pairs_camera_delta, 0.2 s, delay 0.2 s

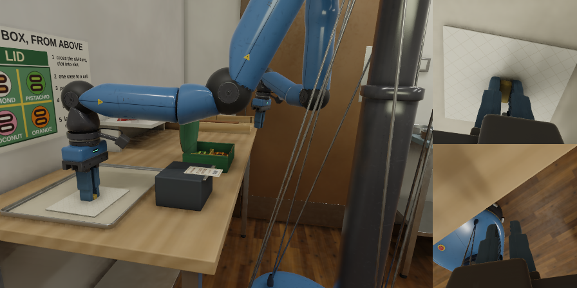R 195 -87 1268, -10 95 29, 58 -18 79, 14. L -298 117 648, -2 97 24, 22 -23 95, 13. Base. Camera 1100, 3 -97 -24

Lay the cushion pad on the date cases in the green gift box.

R: position x=+0 y=+0 z=+0 | L: position x=+1 y=-16 z=-4 grip=-4 | base forward=+0 left=+0 turn_left=+0.0
